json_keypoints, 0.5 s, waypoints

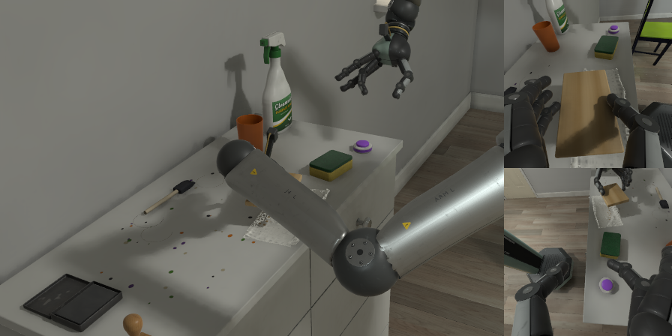R 557 -241 171, -8 76 -64, 100 9 -1, 59, tips 0 -39 145, 23 102 129, 0 37 147, -23 100 132. L 636 128 86, 23 -82 -53, -97 -16 -18, 84, tips 0 39 146, 23 -63 147, 0 -63 146, -23 -52 148. Camera -35 1238 776, 49 -75 -45, -85 -52 -5
{"right": {"points": [566.1, -332.7, 247.9, 517.4, -244.8, 171.5, 596.1, -237.5, 170.5], "thumb": [0.0, -39.3, 145.1], "index": [23.0, 102.3, 129.0], "middle": [0.0, 37.4, 146.7], "ring": [-23.0, 100.0, 131.5]}, "left": {"points": [607.6, 225.7, 149.6, 585.2, 119.6, 76.5, 685.9, 136.1, 95.5], "thumb": [0.0, 38.5, 145.8], "index": [23.0, -62.6, 146.5], "middle": [0.0, -62.9, 146.4], "ring": [-23.0, -51.7, 148.5]}}

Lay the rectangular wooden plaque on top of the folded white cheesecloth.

{"right": {"points": [566.3, -333.5, 247.8, 517.2, -245.5, 171.5, 596.5, -238.1, 170.5], "thumb": [0.0, -39.7, 145.2], "index": [23.0, 102.4, 128.9], "middle": [0.0, 37.7, 146.7], "ring": [-23.0, 103.3, 128.2]}, "left": {"points": [606.2, 215.0, 143.8, 580.5, 112.2, 71.9, 668.2, 117.8, 88.2], "thumb": [0.0, 30.7, 144.5], "index": [23.0, -62.6, 146.3], "middle": [0.0, -63.0, 146.3], "ring": [-23.0, -40.0, 148.7]}}
